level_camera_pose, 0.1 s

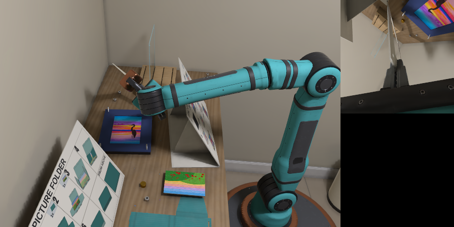R -69 739 1083, -16 45 88, -64 63 -44, 2. Base. Camera 1001, 3 61 79, 100 -4 0
R483685521484545588436563456002 B500500500

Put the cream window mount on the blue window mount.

R481692514474535590458580457000
